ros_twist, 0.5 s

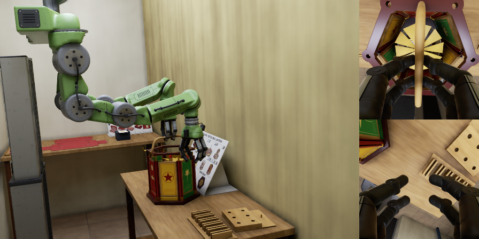R 552 -108 255, 0 0 -100, 58 -81 0, 29, tips 18 -23 146, 18 22 146, -18 23 146, -18 -23 146. L 523 156 305, 0 0 -100, 7 -100 0, 4, tips 18 10 147, 18 -10 147, -18 -10 147, -18 10 146. Base. Camera 54 -1531 642, 30 94 -14, 95 -31 -6

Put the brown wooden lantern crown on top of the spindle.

right_twist: {linear: {x: 0.000, y: 0.000, z: 0.000}, angular: {x: 0.00, y: 0.00, z: 0.00}}
right_gripper: {position: 0.029}
right_thumb: {thumb_x: 0.000, thumb_y: 0.000, thumb_z: 0.000}
right_index: {index_x: 0.000, index_y: 0.000, index_z: 0.000}
right_middle: {middle_x: 0.000, middle_y: 0.000, middle_z: 0.000}
right_ring: {ring_x: 0.000, ring_y: 0.000, ring_z: 0.000}
left_twist: {linear: {x: -0.003, y: 0.001, z: -0.009}, angular: {x: 0.00, y: 0.00, z: 0.00}}
left_gripper: {position: 0.002}
left_thumb: {thumb_x: 0.000, thumb_y: 0.000, thumb_z: 0.000}
left_index: {index_x: 0.000, index_y: 0.002, index_z: 0.001}
left_middle: {middle_x: 0.000, middle_y: 0.002, middle_z: -0.001}
left_ring: {ring_x: 0.000, ring_y: -0.002, ring_z: 0.001}
cmd_vel: {linear: {x: 0.000, y: 0.000}, angular: {z: 0.000}}
